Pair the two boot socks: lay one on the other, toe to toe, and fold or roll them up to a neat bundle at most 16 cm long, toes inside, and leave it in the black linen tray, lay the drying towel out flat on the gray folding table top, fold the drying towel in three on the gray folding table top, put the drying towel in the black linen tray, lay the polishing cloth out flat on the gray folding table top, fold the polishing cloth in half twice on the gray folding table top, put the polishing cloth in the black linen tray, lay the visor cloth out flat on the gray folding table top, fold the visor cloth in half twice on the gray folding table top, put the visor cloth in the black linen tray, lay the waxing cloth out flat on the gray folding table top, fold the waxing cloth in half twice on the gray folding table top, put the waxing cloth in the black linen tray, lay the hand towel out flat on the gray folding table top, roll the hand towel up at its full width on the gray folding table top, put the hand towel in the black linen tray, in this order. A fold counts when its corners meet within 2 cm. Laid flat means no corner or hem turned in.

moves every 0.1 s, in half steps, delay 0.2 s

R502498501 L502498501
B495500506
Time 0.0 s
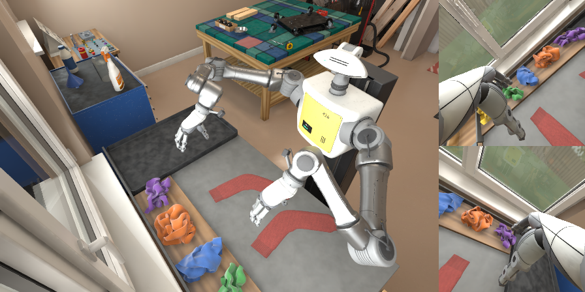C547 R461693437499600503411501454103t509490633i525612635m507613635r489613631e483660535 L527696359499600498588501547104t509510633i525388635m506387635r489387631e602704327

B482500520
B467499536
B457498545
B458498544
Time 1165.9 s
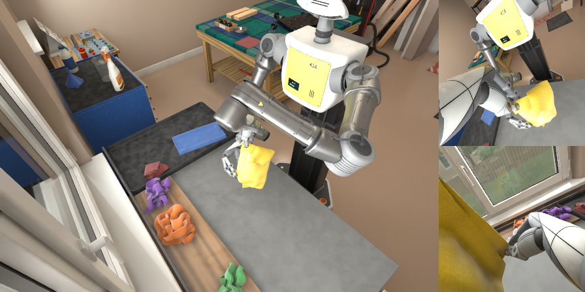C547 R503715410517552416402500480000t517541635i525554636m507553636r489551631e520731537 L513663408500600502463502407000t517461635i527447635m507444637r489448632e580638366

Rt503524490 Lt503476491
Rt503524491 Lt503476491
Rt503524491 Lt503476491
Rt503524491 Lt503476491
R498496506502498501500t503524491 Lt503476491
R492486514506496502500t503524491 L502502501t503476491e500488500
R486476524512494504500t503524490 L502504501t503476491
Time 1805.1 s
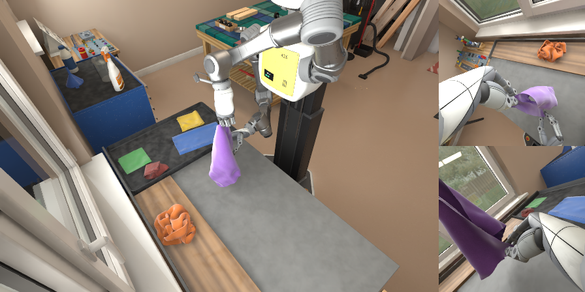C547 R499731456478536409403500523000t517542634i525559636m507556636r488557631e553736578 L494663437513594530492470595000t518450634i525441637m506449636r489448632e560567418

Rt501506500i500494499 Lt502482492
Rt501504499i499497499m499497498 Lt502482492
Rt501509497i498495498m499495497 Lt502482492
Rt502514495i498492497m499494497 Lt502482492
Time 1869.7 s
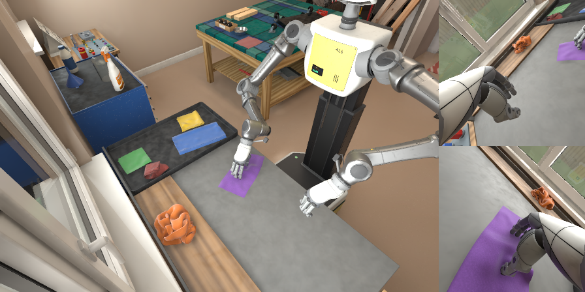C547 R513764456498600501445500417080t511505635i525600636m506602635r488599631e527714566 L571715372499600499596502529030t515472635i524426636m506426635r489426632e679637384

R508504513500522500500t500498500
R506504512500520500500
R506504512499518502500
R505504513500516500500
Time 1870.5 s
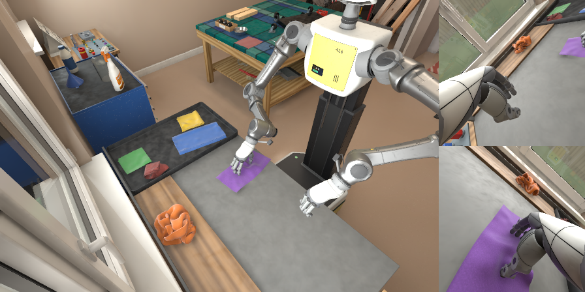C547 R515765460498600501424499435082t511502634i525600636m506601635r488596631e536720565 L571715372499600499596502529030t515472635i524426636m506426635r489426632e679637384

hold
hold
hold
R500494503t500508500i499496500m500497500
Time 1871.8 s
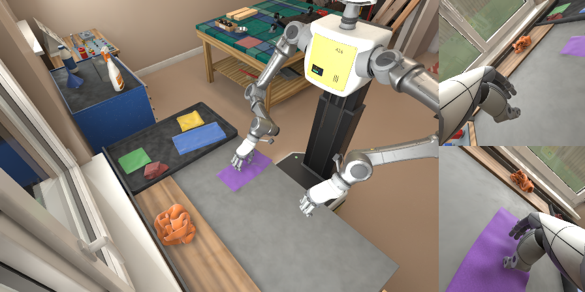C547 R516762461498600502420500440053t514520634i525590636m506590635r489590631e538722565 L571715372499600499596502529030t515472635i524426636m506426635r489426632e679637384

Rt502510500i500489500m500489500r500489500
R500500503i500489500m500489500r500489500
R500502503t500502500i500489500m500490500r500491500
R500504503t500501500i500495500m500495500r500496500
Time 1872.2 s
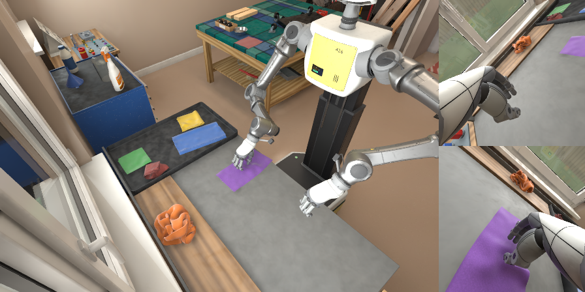C547 R516762461498600502420500440029t515531634i525577635m506577635r489577631e538722565 L571715372499600499596502529030t515472635i524426636m506426635r489426632e679637384

Rt500504499i500497499m500499499r500497500
R502502501t502518494i499491497m500496498
R502504501t500500501i500499500m500499500
Rt500502499i500498499m500499500
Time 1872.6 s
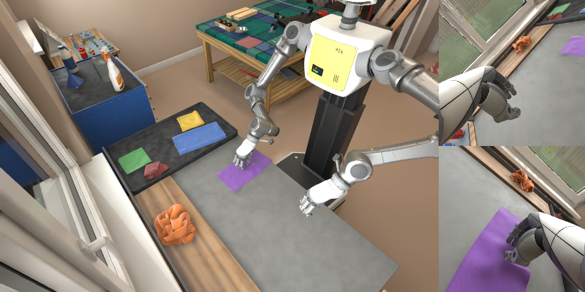C547 R516763461498600502420500440017t516534634i525568635m506568635r489568631e538722565 L571715372499600499596502529030t515472635i524426636m506426635r489426632e679637384

Rt498490503i501504502m500501501
Rt499495501
Ri500502501
hold
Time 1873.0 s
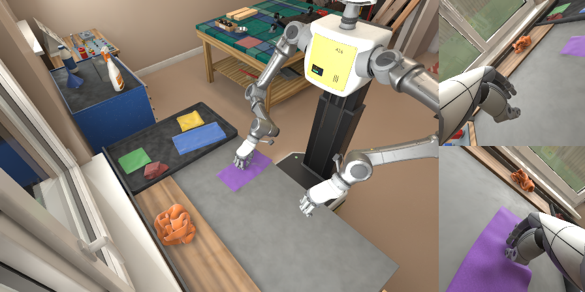C547 R516763461498600502420500440010t517539633i525565634m506567635r489567631e538722565 L571715372499600499596502529030t515472635i524426636m506426635r489426632e679637384

R505500503500504500500
R511502505500510500500
R515502506500514500500
R514502508500514500500
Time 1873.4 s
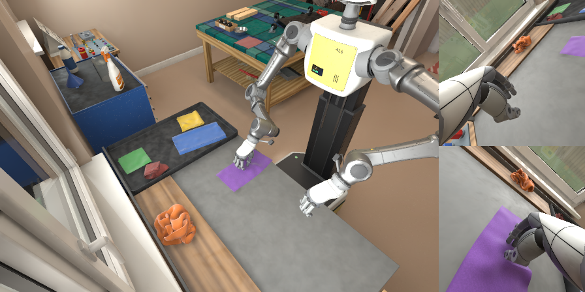C547 R516763461498600502419500441015t516535634i525567635m506567635r489567631e539722565 L571715372499600499596502529030t515472635i524426636m506426635r489426632e679637384

R517504507500514500500
R517504507500514500500
R517504507500512500500
R516504509500508500500
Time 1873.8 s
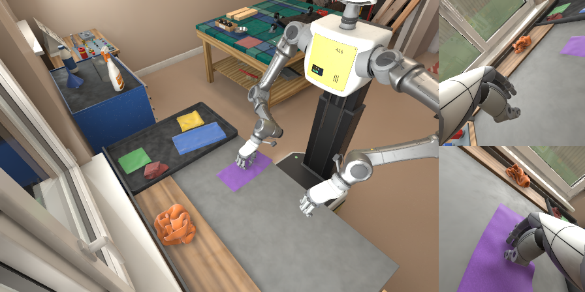C547 R519764462498600502414500450016t516535634i525567635m506567635r489567631e543724563 L571715372499600499596502529030t515472635i524426636m506426635r489426632e679637384

R515504510
R514504512t500498501
R512504511
R512504511t499497501i500499500
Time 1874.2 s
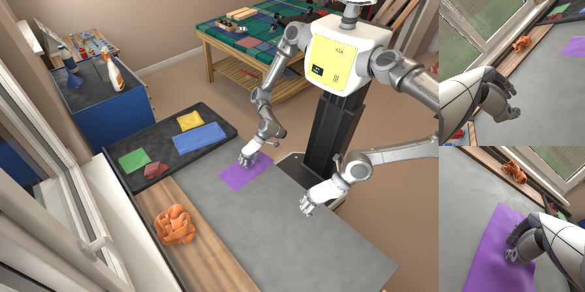C547 R522764463499600502411500455014t516536634i525567635m506567635r489567631e547726563 L571715372499600499596502529030t515472635i524426636m506426635r489426632e679637384

Rt499496501
R504504505t499495501
hold
Rt499495501
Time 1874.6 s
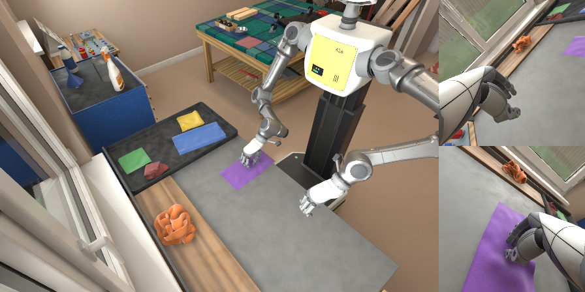C547 R524764464499600502411500455014t516537634i525567636m506567635r489567631e548727564 L571715372499600499596502529030t515472635i524426636m506426635r489426632e679637384

Rt499495501
Rt499494501
hold
R502496504
R502484504500498500500t499495501
R501472506500496500500
R500466507500494500500t500502499
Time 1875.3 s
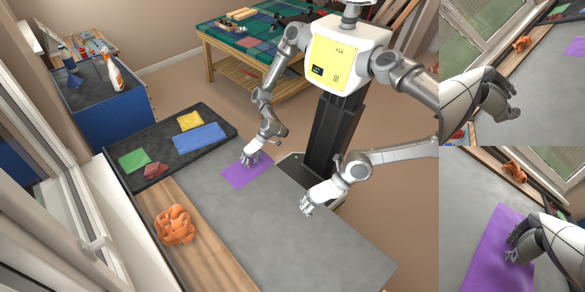C547 R525764465499600502411500455019t515532635i525566635m506567635r489567631e548727564 L571715372499600499596502529030t515472635i524426636m506426635r489426632e679637384

R501470513500490500500t501504499
R501480523500486500500
R503486534501484498500
R506490543501482498500
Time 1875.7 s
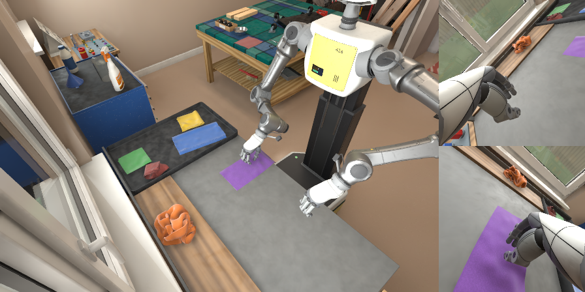C547 R525758466499600502413500450017t516533634i525566635m506567635r489567631e546726566 L571715372499600499596502529030t515472635i524426636m506426635r489426632e679637384

R507492546500482500500
R507496546500482500500e482490556
R508504547500484500500
R509510546498484499500
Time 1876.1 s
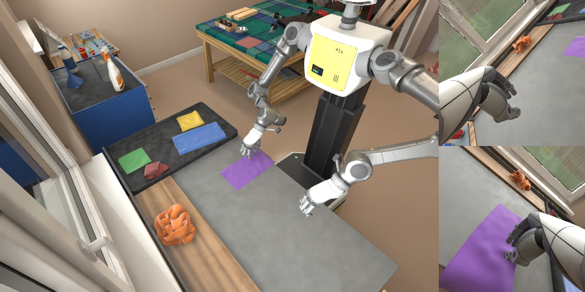C547 R526756475498600502421500439016t516534634i525566635m506567635r489567631e543725575 L571715372499600499596502529030t515472635i524426636m506426635r489426632e679637384

R509518536498486499500
R506524523500490500500
R502526511
R502522504
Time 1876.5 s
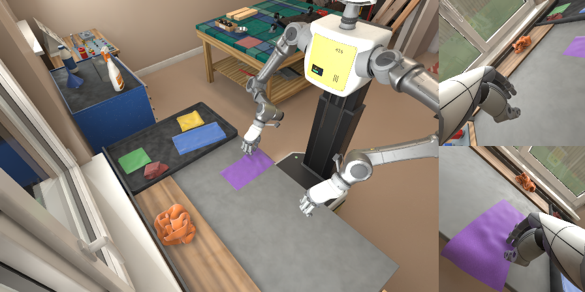C547 R527759483498600502428500431016t516534634i525566635m506567635r489567631e542723587 L571715372499600499596502529030t515472635i524426636m506426635r489426632e679637384

R502512501
R500504503
hold
hold
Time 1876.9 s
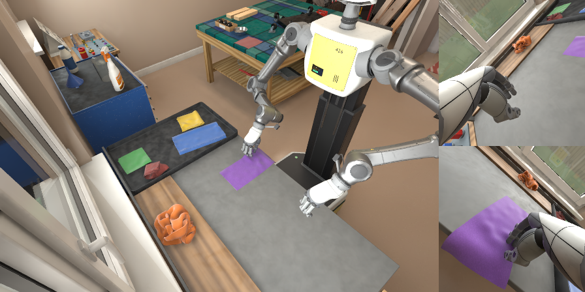C547 R528763484498600502428500430016t516534634i525566635m506567635r489567631e543724589 L571715371499600499596502529030t515472635i524426636m506426635r489426632e679637384

hold
R500500503
R500502503
R500504503
R502504501
R502504501
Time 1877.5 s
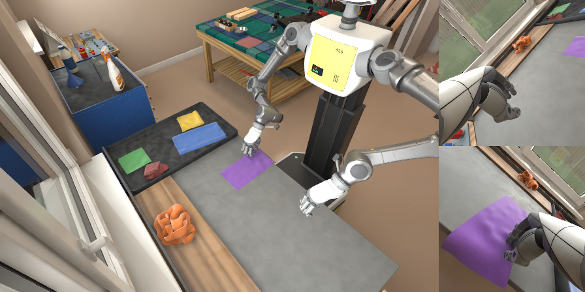C547 R528763484498600502428500430016t516534634i525566635m506567635r489567631e543724590 L571715372499600499596502529030t515472635i524426636m506426635r489426632e679637384

hold
R500500503
hold
hold
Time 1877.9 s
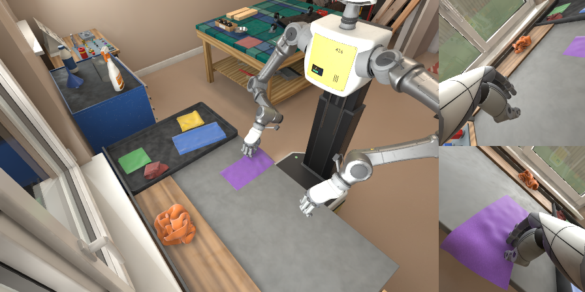C547 R528764484498600502428500430016t516534634i525566635m506567635r489567631e543724590 L571715372499600499596502529030t515472635i524426636m506426635r489426632e679637384

Ri500501500
R503502502500502500500
R509502504500506500500
R514502505500508500500
R517502504500510500500
R515502503500510500500t500499501
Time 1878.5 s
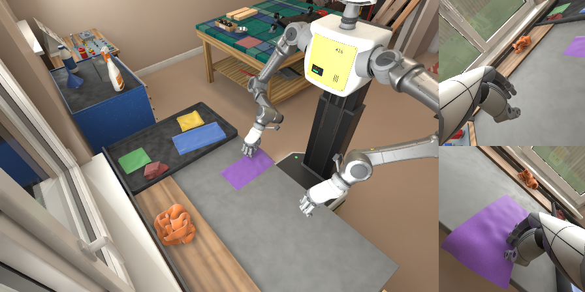C547 R528764484498600502427500432015t516535634i525567635m506567635r489567631e544725589 L571715372499600499596502529030t515472635i524426636m506426635r489426632e679637384

R514504505500510500500
R514504505500510500500i500499500
R511502505500508500500
Rt499497501
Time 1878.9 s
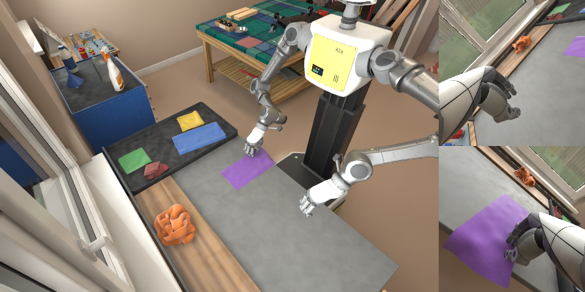C547 R531764484498600502422500437014t516536634i525567635m506567635r489567631e548727588 L571715372499600499596502529030t515472635i524426636m506426635r489426632e679637384

R503504502t499496501
hold
hold
Rt499495500
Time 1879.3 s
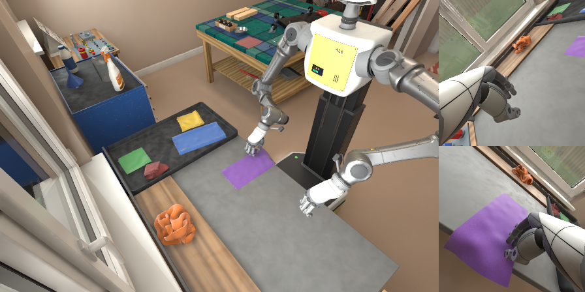C547 R532764484498600502420500440014t516536634i525566635m506567635r489567631e550728587 L571715372499600499596502529030t515472635i524426636m506426635r489426632e679637384

Ri501500500
hold
Rt499496501
hold
hold
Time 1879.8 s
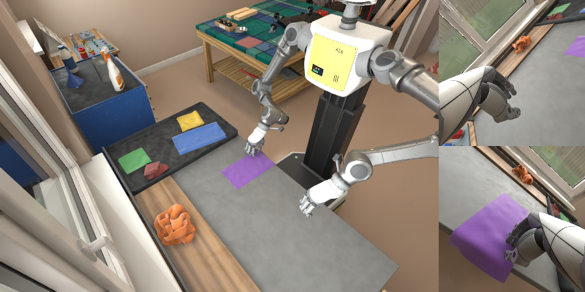C547 R532764484498600502420500440016t516534634i525566635m506567635r489567631e550728587 L571715372499600499596502529030t515472635i524426636m506426635r489426632e679637384

Ri500501500
Ri499501500
Rm500500501
hold
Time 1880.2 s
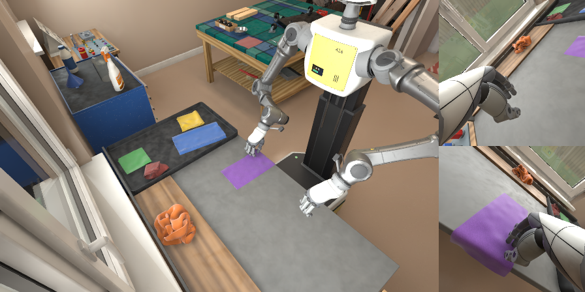C547 R532764484499600502420500440016t516534634i525566635m506567635r489567631e550728587 L571715372499600499596502529030t515472635i524426636m506426635r489426632e679637384

hold
hold
hold
R502504504t500498501
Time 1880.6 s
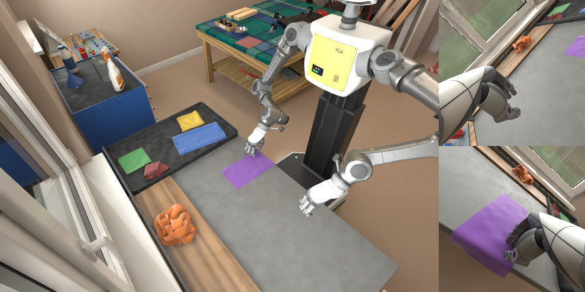C547 R532764484498600502420500440016t516534634i525567635m506566636r489567631e550728587 L571715372499600499596502529030t515472635i524426636m506426635r489426632e679637384

hold
hold
hold
R505494503498502503500
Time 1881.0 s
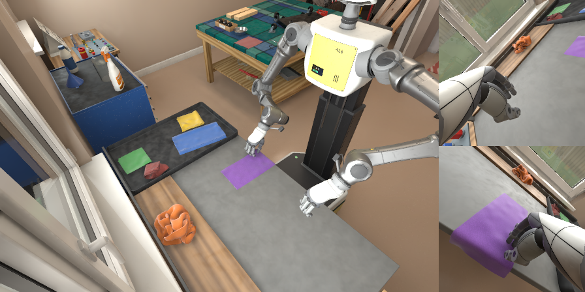C547 R532764484498600502420500440016t516534635i525567635m506567636r489567631e550728587 L571715372499600499596502529030t515472635i524426636m506426635r489426632e679637384

R509482504494502508500
R510474502491502509500t500499500m500500499
R509474504491500509500t500502499
R507482505495500507500
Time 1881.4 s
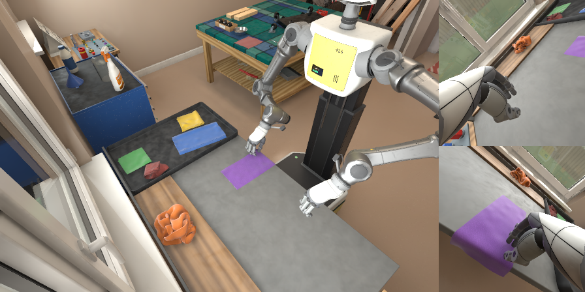C547 R533762485495600500420496440018t515532635i525567635m506567636r489567631e551728588 L570715372499600499596502529030t515472635i524426636m506426635r489426632e679637384

hold
hold
hold
hold
